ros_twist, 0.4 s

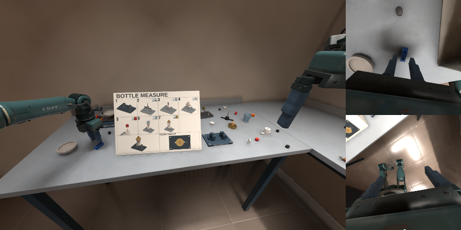R 340 -240 326, 0 0 -100, 0 -100 0, 110. L 501 460 51, -1 0 -100, -21 -98 0, 32. Base. Head 8 30. Camera 119 13 451, 86 12 -50, 14 -99 0

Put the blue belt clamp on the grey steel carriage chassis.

right_twist: {linear: {x: 0.000, y: 0.000, z: 0.000}, angular: {x: 0.00, y: 0.00, z: 0.00}}
right_gripper: {position: 0.110}
left_twist: {linear: {x: -0.004, y: -0.004, z: -0.073}, angular: {x: 0.00, y: 0.00, z: 0.01}}
left_gripper: {position: 0.032}
cmd_vel: {linear: {x: 0.000, y: 0.000}, angular: {z: 0.000}}
head: {pan: 0.00, tilt: 0.00}
